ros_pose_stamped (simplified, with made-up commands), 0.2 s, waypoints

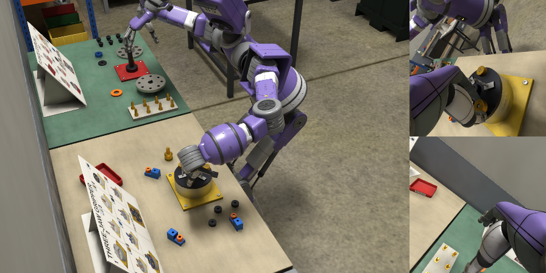R 422 -156 331, 0 0 -100, 100 0 0, 96, tips 15 -12 123, 21 106 124, 4 106 125, -13 107 122. L 470 400 91, 19 -14 -97, 60 80 0, 11, tips 14 -28 124, 15 -65 126, 6 -44 72, -10 -41 64. Base. Camera 888 1447 1211, -32 -70 -64, -90 43 -2
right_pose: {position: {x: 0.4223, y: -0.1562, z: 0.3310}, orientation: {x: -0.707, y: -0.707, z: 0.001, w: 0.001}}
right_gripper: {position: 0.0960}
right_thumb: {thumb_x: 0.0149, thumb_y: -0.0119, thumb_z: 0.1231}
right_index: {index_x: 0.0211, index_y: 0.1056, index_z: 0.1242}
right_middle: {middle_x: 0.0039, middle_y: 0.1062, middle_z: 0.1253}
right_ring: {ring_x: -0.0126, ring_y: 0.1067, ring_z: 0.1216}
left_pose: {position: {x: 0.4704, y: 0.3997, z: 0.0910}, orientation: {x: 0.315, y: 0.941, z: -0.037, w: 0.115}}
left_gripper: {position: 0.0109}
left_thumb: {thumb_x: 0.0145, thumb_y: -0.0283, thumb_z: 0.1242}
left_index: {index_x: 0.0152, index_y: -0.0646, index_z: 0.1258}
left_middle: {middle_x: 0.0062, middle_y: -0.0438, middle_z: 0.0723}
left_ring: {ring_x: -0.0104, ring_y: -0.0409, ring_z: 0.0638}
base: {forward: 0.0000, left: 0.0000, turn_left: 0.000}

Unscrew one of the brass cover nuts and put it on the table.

right_pose: {position: {x: 0.4217, y: -0.1560, z: 0.3316}, orientation: {x: -0.707, y: -0.707, z: 0.000, w: 0.000}}
left_pose: {position: {x: 0.4702, y: 0.3988, z: 0.0920}, orientation: {x: -0.116, y: 0.986, z: 0.013, w: 0.122}}
left_gripper: {position: 0.0000}
left_thumb: {thumb_x: 0.0176, thumb_y: -0.0487, thumb_z: 0.1174}
left_index: {index_x: 0.0192, index_y: -0.0406, index_z: 0.1168}
left_middle: {middle_x: 0.0062, middle_y: -0.0438, middle_z: 0.0693}
left_ring: {ring_x: -0.0104, ring_y: -0.0409, ring_z: 0.0608}
base: {forward: 0.0002, left: -0.0003, turn_left: 0.000}
